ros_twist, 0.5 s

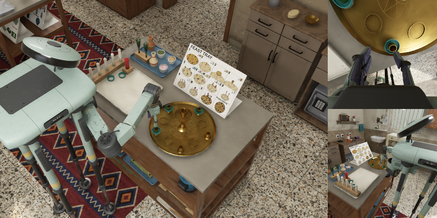R 472 -273 890, 1 0 -100, -44 -90 0, 60. Base. Camera -315 -1086 2377, 46 43 -78, 69 -73 1

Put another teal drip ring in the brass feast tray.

twist: {linear: {x: 0.076, y: 0.215, z: 0.030}, angular: {x: 0.00, y: -0.02, z: 0.26}}
gripper: {position: 0.060}
cmd_vel: {linear: {x: 0.000, y: 0.000}, angular: {z: 0.000}}
